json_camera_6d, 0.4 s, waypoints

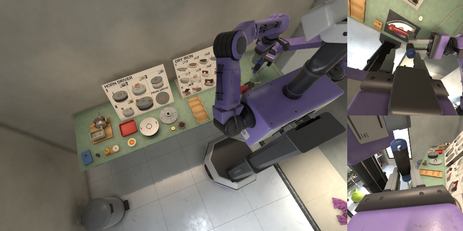R 498 -281 1007, -66 72 -21, -74 -58 35, 31. L 464 -311 915, 9 41 91, 80 -58 19, 51. Base. Camera 1108, -9 -42 -90
{"right": {"position": [0.498, -0.281, 1.007], "rotation": [-0.130, -0.383, -0.914, -0.740, -0.576, 0.347], "gripper": 0.031}, "left": {"position": [0.464, -0.311, 0.915], "rotation": [-0.600, -0.705, 0.378, 0.795, -0.576, 0.187], "gripper": 0.051}, "base": [0.000, 0.000, 0.000]}

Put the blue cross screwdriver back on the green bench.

{"right": {"position": [0.555, -0.346, 1.049], "rotation": [-0.460, -0.080, -0.884, -0.633, -0.669, 0.390], "gripper": 0.021}, "left": {"position": [0.320, -0.217, 0.919], "rotation": [-0.600, -0.704, 0.381, 0.796, -0.574, 0.192], "gripper": 0.051}, "base": [0.000, 0.000, 0.000]}
